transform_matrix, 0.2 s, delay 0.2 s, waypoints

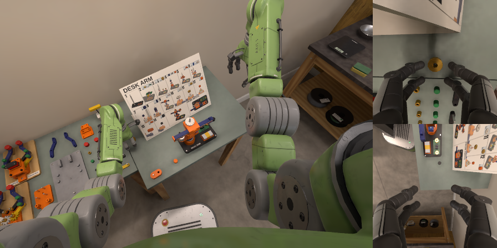R 567 -324 338, 0 -1 -100, 94 33 0, 66, tips 19 -41 146, 18 41 147, -18 41 146, -18 -41 146. L 528 204 15, 0 1 -100, -94 -34 0, 46, tips 18 34 146, 18 -28 146, -18 -29 146, -18 28 146. Base. Camera 100 -13 867, 48 -9 -87, -19 -98 0
right matrix: -0.329 0.944 0.000 0.567 0.944 0.329 -0.010 -0.324 -0.010 -0.003 -1.000 0.338; gripper: 0.066; thumb: 0.019 -0.041 0.146; index: 0.018 0.041 0.147; middle: -0.018 0.041 0.146; ring: -0.018 -0.041 0.146
left matrix: 0.339 -0.941 0.002 0.528 -0.941 -0.339 0.006 0.204 -0.005 -0.003 -1.000 0.015; gripper: 0.046; thumb: 0.018 0.034 0.146; index: 0.018 -0.028 0.146; middle: -0.018 -0.029 0.146; ring: -0.018 0.028 0.146
base: 0.000 0.000 0.000

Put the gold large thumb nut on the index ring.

right matrix: -0.330 0.944 -0.002 0.566 0.944 0.330 -0.009 -0.325 -0.008 -0.005 -1.000 0.338; thumb: 0.018 -0.041 0.146
left matrix: 0.338 -0.941 0.003 0.528 -0.941 -0.338 0.005 0.203 -0.004 -0.004 -1.000 0.015; gripper: 0.044; thumb: 0.018 0.028 0.146; middle: -0.018 -0.028 0.146
